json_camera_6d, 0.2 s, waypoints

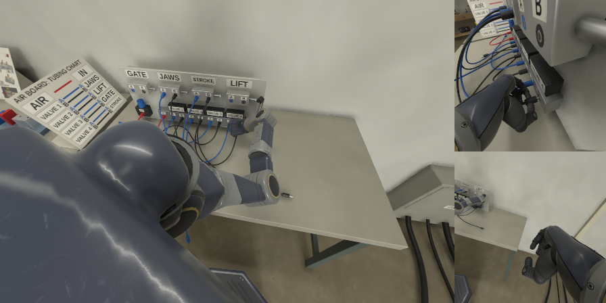R 571 322 48, -28 31 91, 30 -87 39, 10, tips 17 29 106, 18 64 108, 6 44 74, -10 40 66, -21 39 59. L 55 -109 900, 9 20 98, 98 14 -12, 1, tips 18 -35 105, 19 -58 107, 7 -45 63, -10 -43 56, -22 -42 51. Base. Head 50 50. Camera 1516, 0 -64 -77
{"right": {"position": [0.571, 0.322, 0.048], "rotation": [-0.912, -0.381, -0.150, 0.300, -0.870, 0.391], "gripper": 0.010, "thumb": [0.017, 0.029, 0.106], "index": [0.018, 0.064, 0.108], "middle": [0.006, 0.044, 0.074], "ring": [-0.010, 0.040, 0.066], "little": [-0.021, 0.039, 0.059]}, "left": {"position": [0.055, -0.109, 0.900], "rotation": [0.161, -0.969, 0.189, 0.983, 0.140, -0.116], "gripper": 0.001, "thumb": [0.018, -0.035, 0.105], "index": [0.019, -0.058, 0.107], "middle": [0.007, -0.045, 0.063], "ring": [-0.010, -0.043, 0.056], "little": [-0.022, -0.042, 0.051]}, "base": [0.000, 0.000, 0.000], "head": [0.872, 0.872]}

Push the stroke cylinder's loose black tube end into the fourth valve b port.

{"right": {"position": [0.571, 0.322, 0.048], "rotation": [-0.912, -0.382, -0.150, 0.300, -0.870, 0.391], "gripper": 0.009, "thumb": [0.017, 0.030, 0.106], "index": [0.018, 0.064, 0.108], "middle": [0.006, 0.044, 0.074], "ring": [-0.010, 0.040, 0.066], "little": [-0.022, 0.040, 0.059]}, "left": {"position": [0.058, -0.119, 0.904], "rotation": [0.157, -0.971, 0.179, 0.983, 0.137, -0.120], "gripper": 0.000, "thumb": [0.021, -0.054, 0.094], "index": [0.022, -0.039, 0.094], "middle": [0.007, -0.045, 0.063], "ring": [-0.010, -0.043, 0.055], "little": [-0.022, -0.042, 0.051]}, "base": [0.000, 0.000, 0.000], "head": [0.870, 0.872]}
